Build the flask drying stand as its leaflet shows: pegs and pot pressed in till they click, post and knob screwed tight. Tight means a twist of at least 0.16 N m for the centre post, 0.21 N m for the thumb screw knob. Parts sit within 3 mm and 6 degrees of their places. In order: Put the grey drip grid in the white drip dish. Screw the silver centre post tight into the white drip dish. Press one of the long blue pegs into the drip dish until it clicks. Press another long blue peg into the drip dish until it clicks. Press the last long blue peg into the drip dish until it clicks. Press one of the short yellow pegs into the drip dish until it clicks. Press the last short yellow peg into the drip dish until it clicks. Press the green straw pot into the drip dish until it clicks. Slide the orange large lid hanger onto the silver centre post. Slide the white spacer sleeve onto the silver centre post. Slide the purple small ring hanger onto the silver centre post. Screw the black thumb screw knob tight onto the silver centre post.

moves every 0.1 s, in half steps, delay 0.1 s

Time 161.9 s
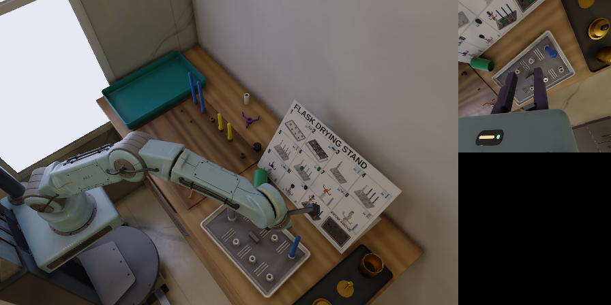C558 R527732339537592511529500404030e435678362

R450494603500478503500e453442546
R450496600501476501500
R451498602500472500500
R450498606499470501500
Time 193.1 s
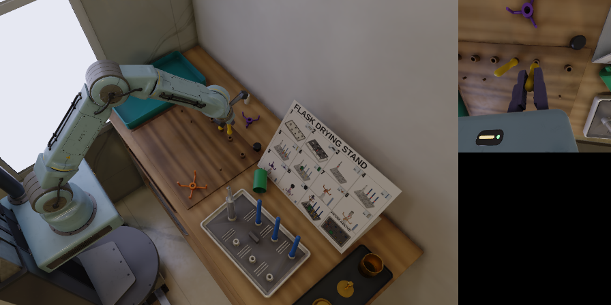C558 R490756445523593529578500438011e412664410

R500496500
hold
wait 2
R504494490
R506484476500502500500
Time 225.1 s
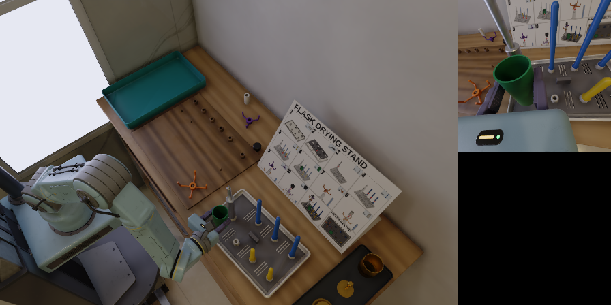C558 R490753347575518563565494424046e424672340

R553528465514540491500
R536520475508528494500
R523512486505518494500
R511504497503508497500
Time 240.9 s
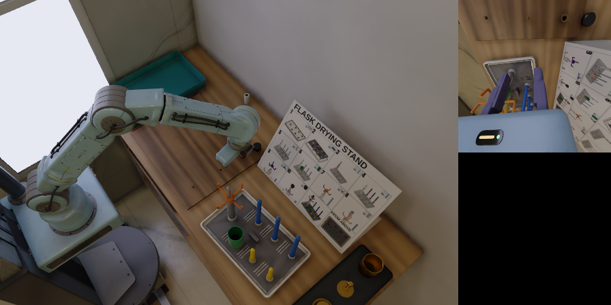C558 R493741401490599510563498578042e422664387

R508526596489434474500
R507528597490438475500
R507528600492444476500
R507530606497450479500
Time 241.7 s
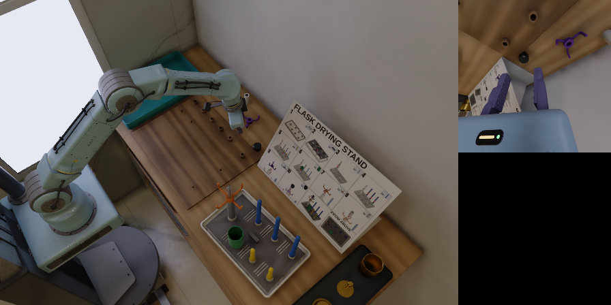C558 R496754445519598504486498599042e420671408

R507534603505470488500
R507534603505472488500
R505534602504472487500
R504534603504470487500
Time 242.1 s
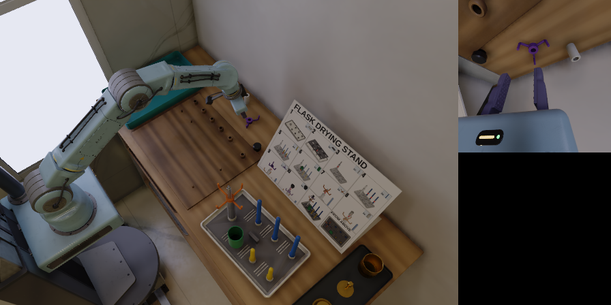C558 R498761468526596512464498593042e422680417

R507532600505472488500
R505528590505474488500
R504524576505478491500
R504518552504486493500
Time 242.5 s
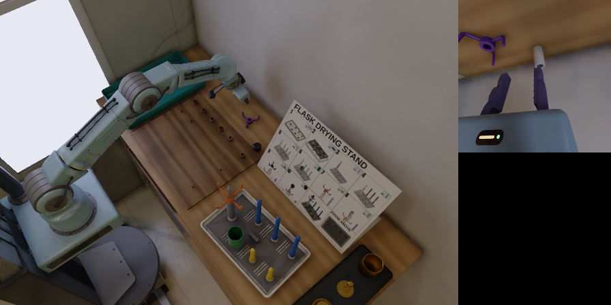C558 R498767489531593521445500583042e424694427

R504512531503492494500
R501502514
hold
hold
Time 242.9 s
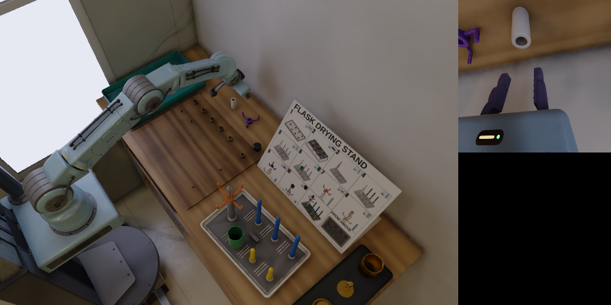C558 R499769495532592524440501580042e424700431

hold
hold
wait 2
R493498496
R483494492
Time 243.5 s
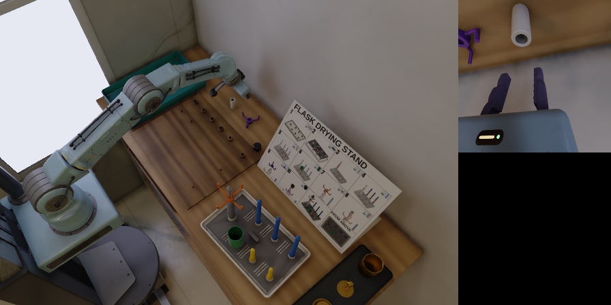C558 R498769495532592524440500580042e424699430

R467488486499500501500
R452486481
R449492479
R454504480499500501500
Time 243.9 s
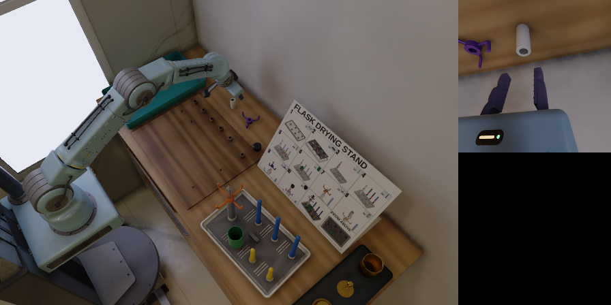C558 R491767492532592523440500580042e421691429

R470512486
R483510492
R493508496
hold
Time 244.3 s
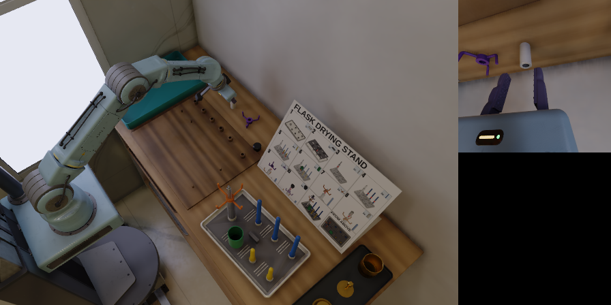C558 R485769489531592523440500580042e417684428

hold
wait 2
R503508503
R509518505
R513532506
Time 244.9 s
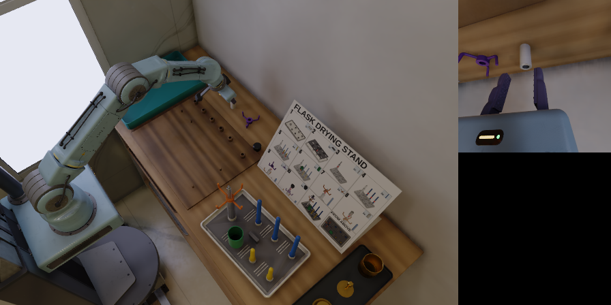C558 R485770489531592523440500580042e417685428

R516540506
R517538505
R516528503
R510520501
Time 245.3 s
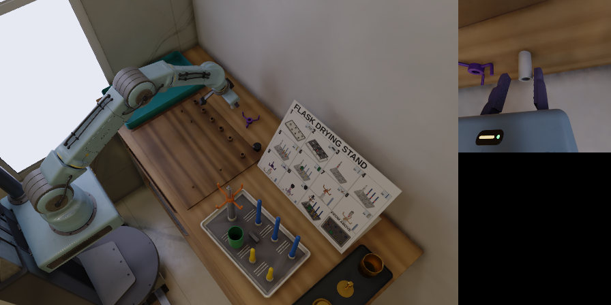C558 R488777491531592523440500580042e421692430

R506514500
hold
hold
R500500500501500501460
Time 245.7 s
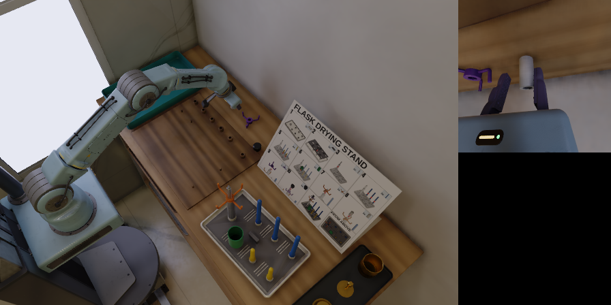C558 R490780491531592523440500580042e422694430

R500500500501500501460
R500500500500500500460
hold
hold
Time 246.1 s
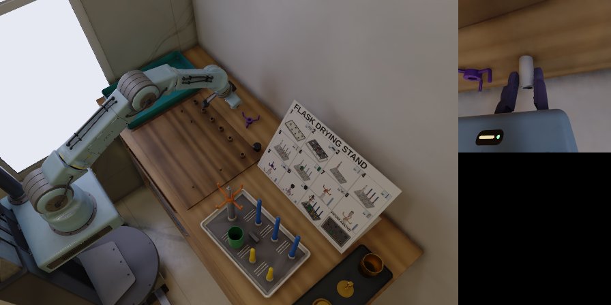C558 R490780491531592523440500580021e422694430

hold
hold
hold
R500490500
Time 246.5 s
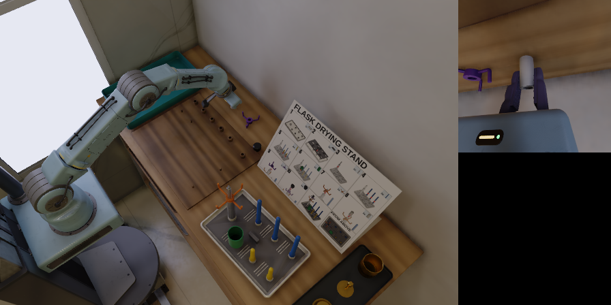C558 R490780491531592523440500580020e422694430

R500476500
R500460500
R500452500
R500458500
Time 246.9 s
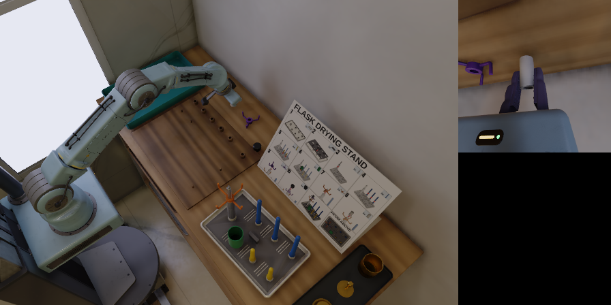C558 R490774491531592523440500580020e421690429

R500472500
R501488501
hold
hold
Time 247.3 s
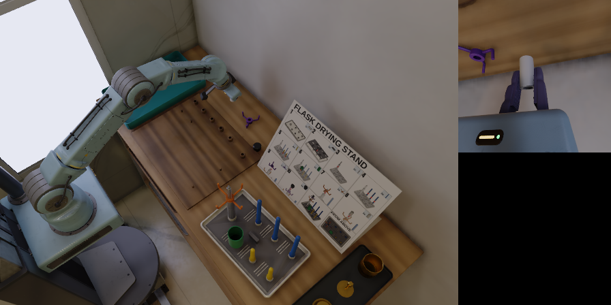C558 R490769491531592523440500580020e420689428

hold
hold
R499492489
R500482476500502500500
R502466456500506500500
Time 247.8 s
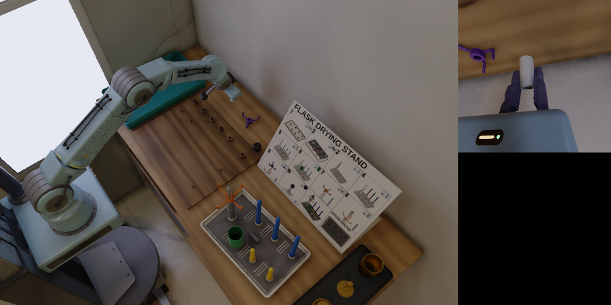C558 R490768489531592523440500580020e420686426

R502454438500508500500
R502446421500510500500
R501446412500512500500
R501448409500514500500
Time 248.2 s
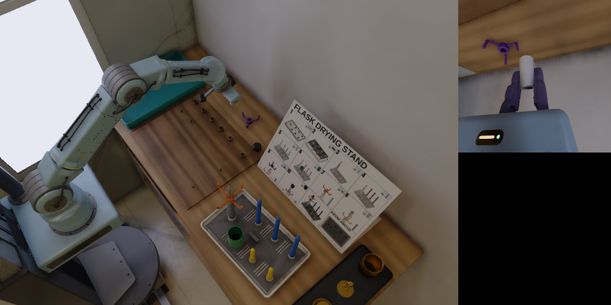C558 R490758475533592521446500584020e416673416

R502452408500516500500
R504454406500518500500
R502456408500518500500
R502456408500518500500
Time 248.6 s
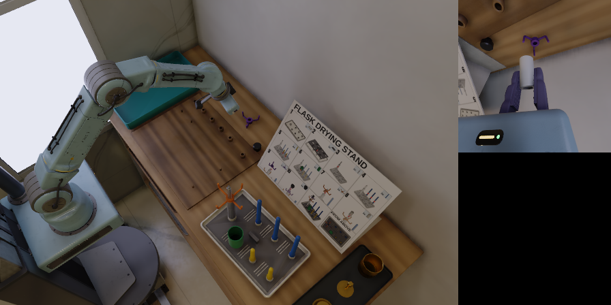C558 R491749457535592518455500589020e413664408

R503454404499518499500
R503454404499516501500
R502456405499516501500
R502456405500516500500
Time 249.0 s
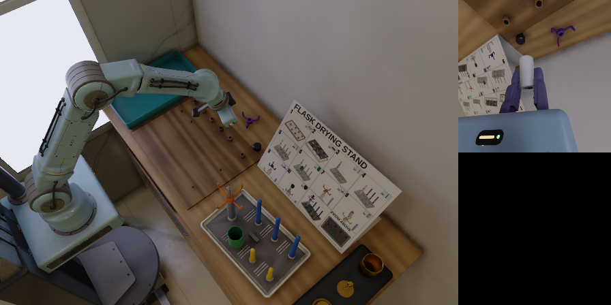C558 R491738434537592513469500595020e405653395

R501456406500516500500
R504454406499518499500
R502454405499518499500e476476455
R501454406500516500500e476480455
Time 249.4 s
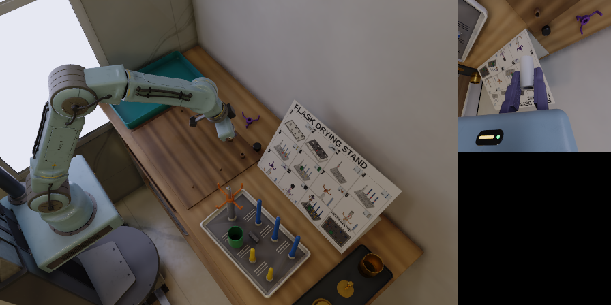C558 R491728413539592507481500598020e400647386

R502456405500516500500
R504458406500516500500
R504458406501518499500
R502466402501516499500
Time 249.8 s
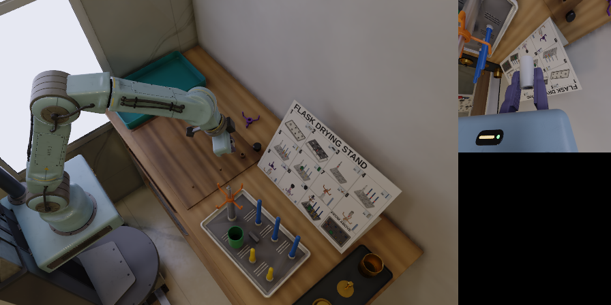C558 R491719395540592503492500600020e396645380

R502476402499514499500
R502492411500510500500
R502502423500506500500
R501506445
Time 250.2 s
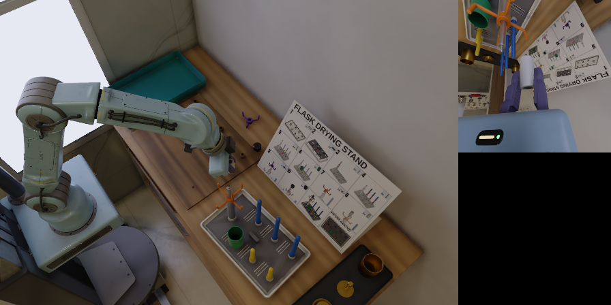C558 R492714374541591499503500600020e393643373

R501504469500502500500
R501502487
hold
hold
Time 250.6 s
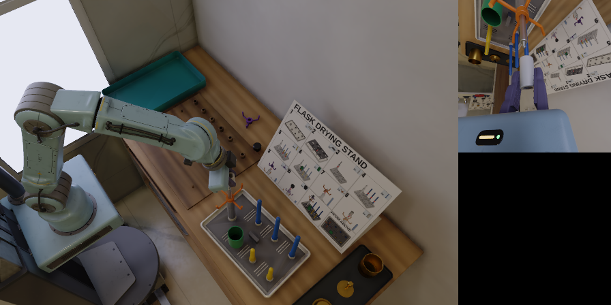C558 R492715366541591499504500600020e394643370

R500500500
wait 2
R494508500
R492514500
R492518500
R492520500
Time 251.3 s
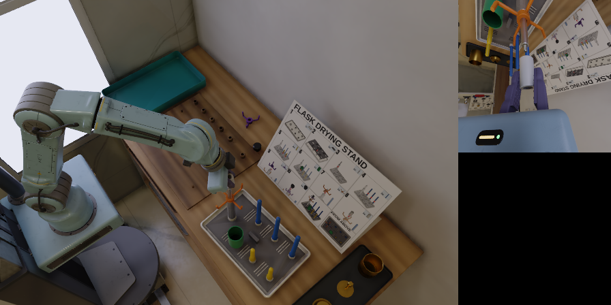C558 R491717366541591499504500600020e394643370

R494520500
R499516501
R500514500
R500516500
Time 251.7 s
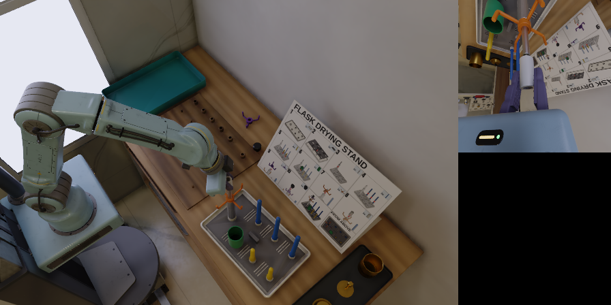C558 R490721366541591499504500600020e394643370

R500524500
R500536500
R501546499
R501546499
